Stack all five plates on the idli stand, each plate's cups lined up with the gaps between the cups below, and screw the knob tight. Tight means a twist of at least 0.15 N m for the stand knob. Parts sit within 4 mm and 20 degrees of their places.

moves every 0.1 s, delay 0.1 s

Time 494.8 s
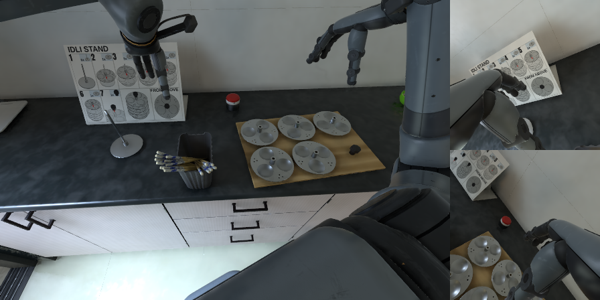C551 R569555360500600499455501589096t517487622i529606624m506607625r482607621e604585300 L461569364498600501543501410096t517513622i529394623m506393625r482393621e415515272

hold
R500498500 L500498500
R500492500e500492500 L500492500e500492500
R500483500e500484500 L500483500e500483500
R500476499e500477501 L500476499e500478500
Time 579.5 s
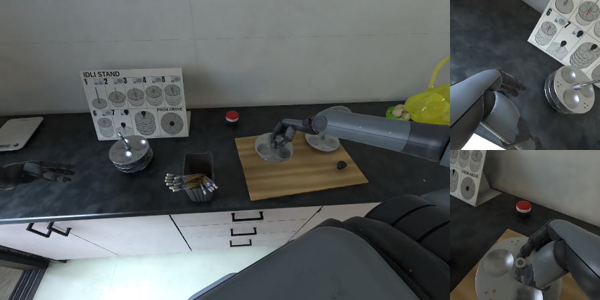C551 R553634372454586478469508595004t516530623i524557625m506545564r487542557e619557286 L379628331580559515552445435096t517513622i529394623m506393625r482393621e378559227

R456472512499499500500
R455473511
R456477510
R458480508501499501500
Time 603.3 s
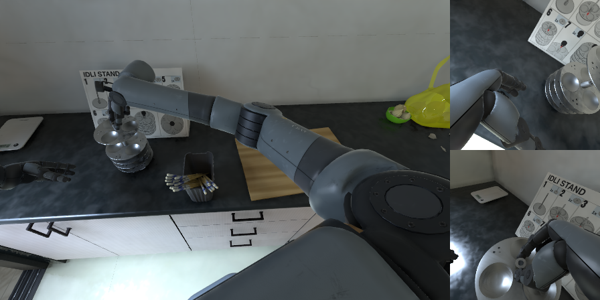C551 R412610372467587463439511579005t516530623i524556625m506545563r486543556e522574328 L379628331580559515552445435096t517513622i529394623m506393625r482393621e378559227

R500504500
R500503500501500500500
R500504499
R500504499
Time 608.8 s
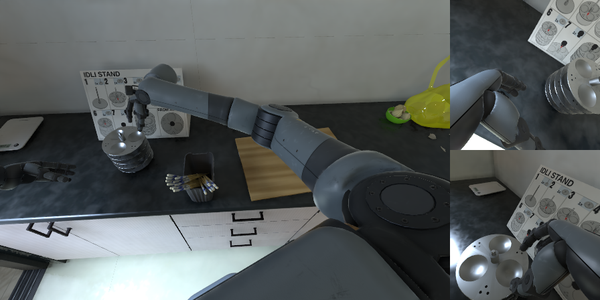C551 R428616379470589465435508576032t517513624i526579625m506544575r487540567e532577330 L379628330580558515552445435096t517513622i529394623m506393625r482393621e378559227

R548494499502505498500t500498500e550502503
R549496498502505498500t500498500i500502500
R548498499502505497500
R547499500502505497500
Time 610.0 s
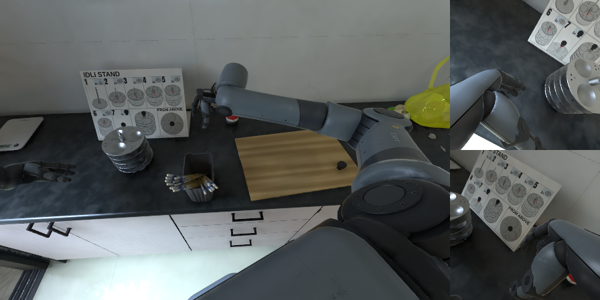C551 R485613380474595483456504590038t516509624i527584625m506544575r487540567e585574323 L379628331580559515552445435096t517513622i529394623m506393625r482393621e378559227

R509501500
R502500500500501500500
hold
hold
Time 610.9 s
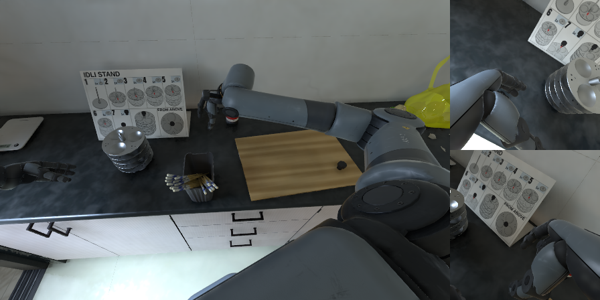C551 R489614379475595483458505590038t516509624i527584625m506544575r487540567e589572321 L379628331580559515552445435096t517513622i529394623m506393625r482393621e378559227

R514509503499499502500e507515488
R519511504499499503500e509517485
R526514505e511519481
R533516506500500502500e513521477
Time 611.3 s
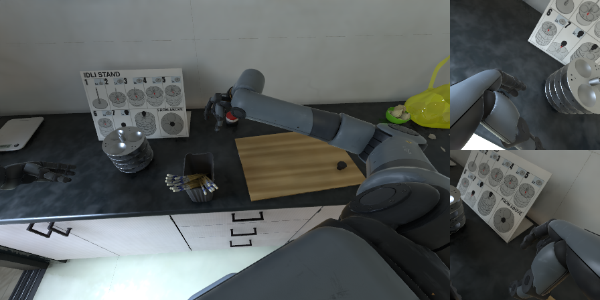C551 R496618381472594482456504590038t516509624i527584625m506544575r487540567e592579316 L379628331580559515552445435096t517513622i529394623m506393625r482393621e378560227

R540518507500501502500e514521473
R548521507501503502500e516521469
R557522506501504501500e517519465
R567524503501505499500e518517461
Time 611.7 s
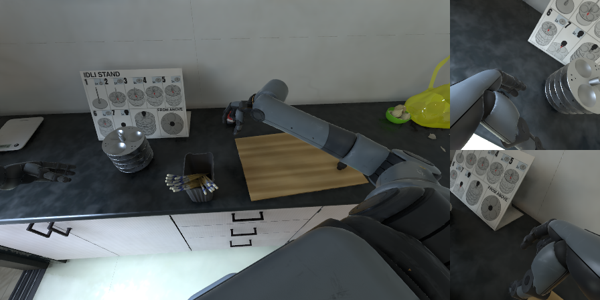C551 R515626384469593483459502591038t516509624i527584625m506544575r487540567e598588304 L379628331580559515552445435096t517513622i529394623m506393625r482393621e378559227

R575524501502506498500e518513458
R583524497503507497500e518509455
R589522492503507495500e517505454
R591519486502508493500e515501455
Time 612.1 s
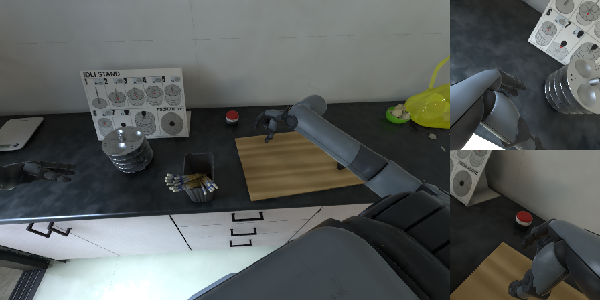C551 R549636383470595490468500595038t516509624i527584625m506544575r487540567e606593286 L379628330580559515552445435096t517513622i529394623m506393625r482393621e378559227

R592516482502508491500e514497456
R591511478502507490500e512493458
R586506474502507490500
R579502472502507489500e509490464
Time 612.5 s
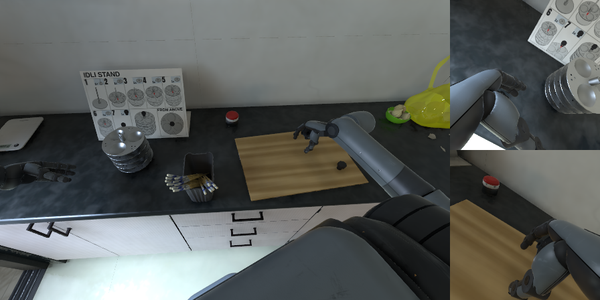C551 R588642375481598496478500598038t516509624i527584625m506544575r487540567e612593267 L379628331580559515552445435096t517513622i529394623m506393625r482393621e378560227

R571499472501506489500
R559496475500504491500
R546495479500503493500
R534496484500502494500
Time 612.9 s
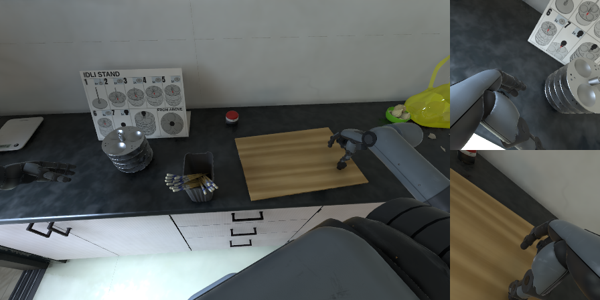C551 R617641363495600499486501599038t516509624i527584625m506544575r487540567e615588253 L379628331580559515552445435096t517513622i529394623m506393625r482393621e378559227

R521497490500502496500
R509498496
hold
hold
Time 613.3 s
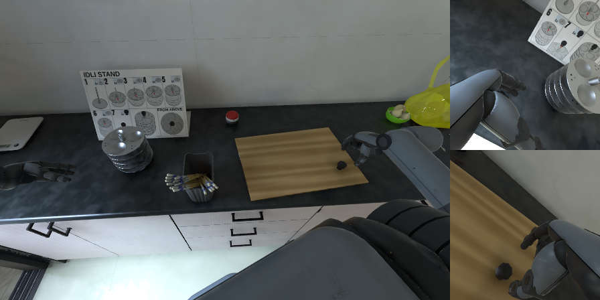C551 R625640359499600499489501599038t516509624i527584625m506544575r487540567e616585248 L379628331580559515552445435096t517513622i529394623m506393625r482393621e378559227

hold
hold
R499505499500495500500t500502500i500499500
R498511499500490500500t501506500i500495500m500500499r500500498
R499513500500489500500t500501500i500499500m500501500r500499500
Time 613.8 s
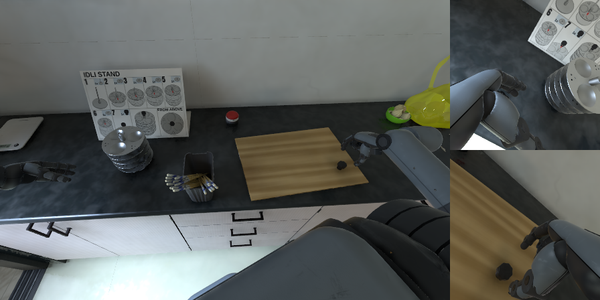C551 R625641359499600499486501599038t517509624i527583625m506544575r487540567e616585249 L379628331580559515552445435096t517513622i529394623m506393625r482393621e378559227

R499512500500489500500t500504500i499495500m500500499r500500499
R499512500500489500500t499500500i500499500m500500501r500500501
R499512500500490500500t500502500i500496500m500499500
R500511500500494500500t501500500i500501500m500500501
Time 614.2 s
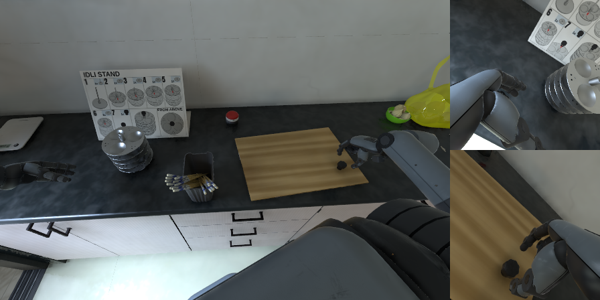C551 R625646359500600499469501595032t517513624i526579625m506544574r487540566e616585251 L379628331580559515552445435096t517513622i529394623m506393625r482393621e378559227

R501509499t500501500i500500499
R500509500i500501500
R499509500
R500509500t500504500i499496500m500500499r500500499
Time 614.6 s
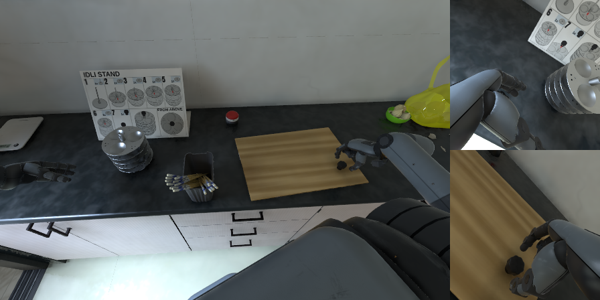C551 R625651360500600499464501593031t517514624i526579625m506544575r487540567e616586253 L379628331580559515552445435096t517513622i529394623m506393625r482393621e378559227

R501509500t501500500i500499500m500500499r500500501
Rt501500500m500500499r500500501
Rt500499500m500500501r500500501
Rm500500501
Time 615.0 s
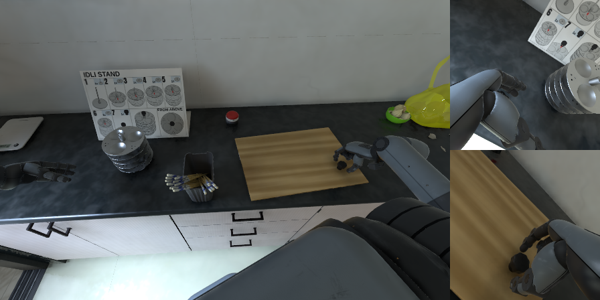C551 R625654360500600499464501593029t517515624i526578625m506544574r487540567e615588254 L379628331580559515552445435096t517513622i529394623m506393625r482393621e378559227

Rr500500499
Rt500503500i500497500
Rt500505500i500495500
Rt500505500
Rt500504500i500495500
Rt500504500i500495500
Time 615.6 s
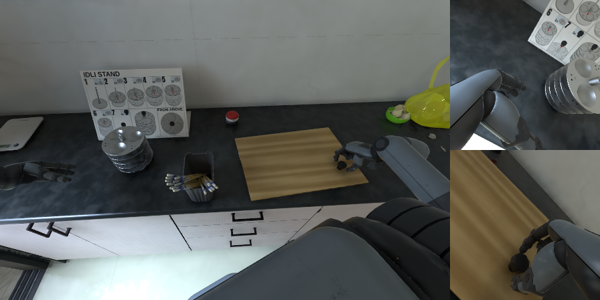C551 R625654360500600499464501593024t517519624i526574625m506544575r487540566e615588254 L379628331580559515552445435096t517513622i529394623m506393625r482393621e378559227

Rt500504500i500495500
Rt500504500i500495500
Rt500505500i500495500
Rt500505500i500497500
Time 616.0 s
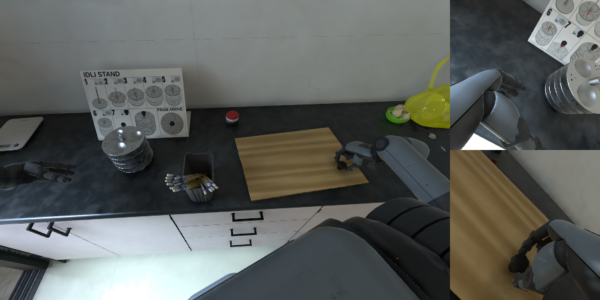C551 R625654360500600499464501593017t517523624i525568625m506544575r487540566e615588254 L379628331580559515552445435096t517513622i529394623m506393625r482393621e378559227

Rt500504499i500496499m500500499
Rt501509498i499491497m500500497r500500497
Rt501513497i499486496
Ri499487496m500500497r500500497
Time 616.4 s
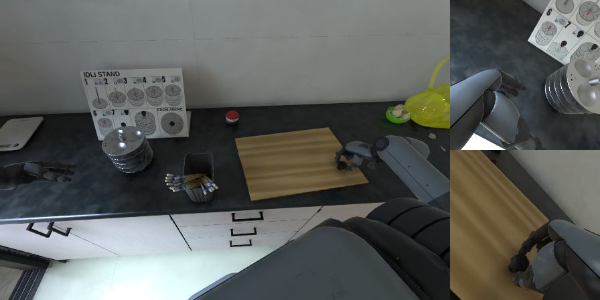C551 R625654360500600499464501593015t517524624i525567625m506544574r487540566e615588254 L379628331580559515552445435096t517513622i529394623m506393625r482393621e378559227

Rt502514497i499486496m500500497r500500497
Ri499487496m500500497r500500497
Rm500500497r500500497
hold
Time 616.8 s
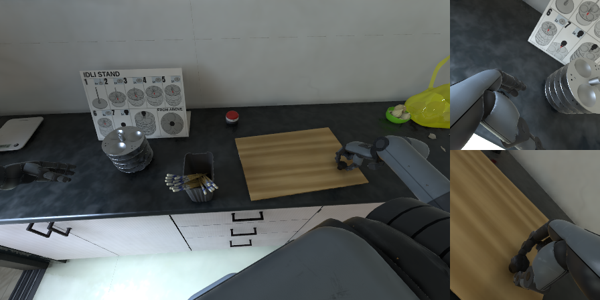C551 R625654360500600499464501593014t515525624i525566625m506544570r487540562e615588254 L379628331580559515552445435096t517513622i529394623m506393625r482393621e378559227

R500499500m500500497r500501497
R499493500
R498485500t504514496m500500497r500501498
R498478500
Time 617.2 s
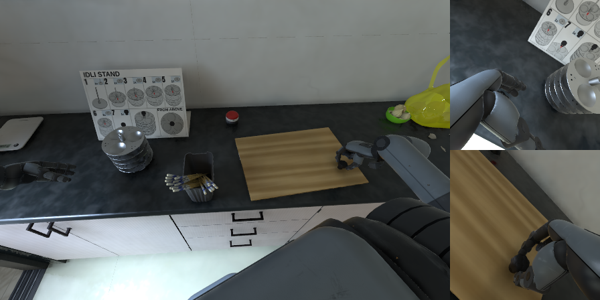C551 R624652360500600499464501593014t515525624i525566625m506544566r487541558e615587253 L379628330580559515552445435096t517513622i529394623m506393625r482393621e378559227

R497474501t504514497m500501498r500501499
R493474503500498500500
R488476505500497500500
R481477507500497500500
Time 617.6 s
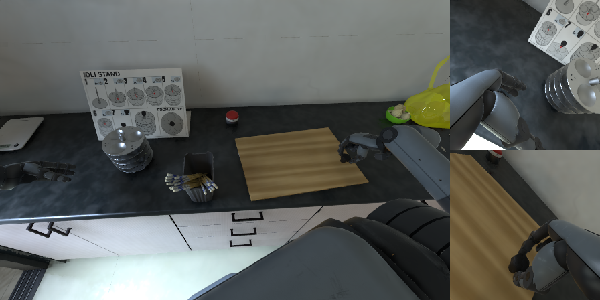C551 R622641361500600499463501593014t516525624i525566625m506545564r487542557e617584252 L379628331580559515552445435096t517513622i529394623m506393625r482393621e378559227

R474479509500497500500
R467480511500496500500
R461482513500496501500
R458484513500496501500
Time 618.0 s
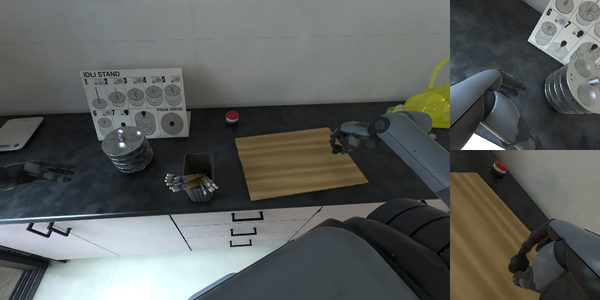C551 R610632365500600499458501591014t516525624i525566625m506545564r487542557e618582255 L379628331580559515552445435096t517513622i529394623m506393625r482393621e378559227

R455485514500496500500
R452486514500497500500
R451487514500497500500
R449487513500496501500
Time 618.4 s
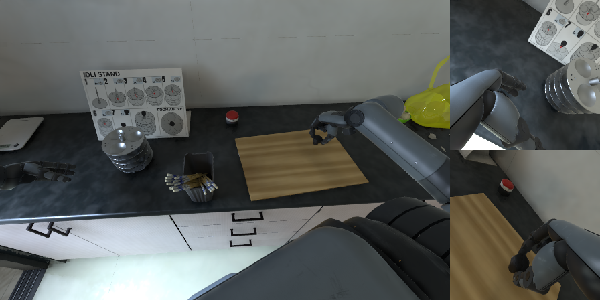C551 R590626371500600499453501589014t517525624i525566625m506545564r487542557e619581262 L379628331580559515552445435096t517513622i529394623m506393625r482393621e378559227

R449487512500496501500
R448487511500496500500
R448487510500497500500e495494530
R451488509501497501500
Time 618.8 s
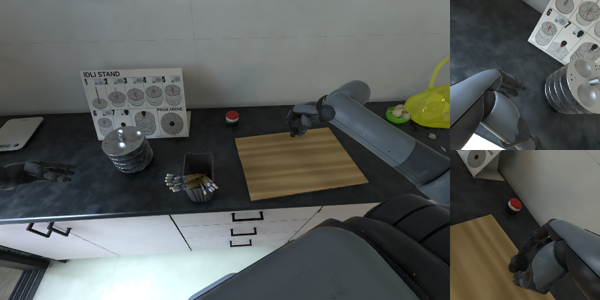C551 R568621376500600498448502586014t517525624i525566625m506545564r487542557e617580274 L379628331580559515553445435096t517513622i529394623m506393625r482393621e378559227

R454489507501496501500
R457489504500495500500
R457488502500495500500
R457489502500495501500
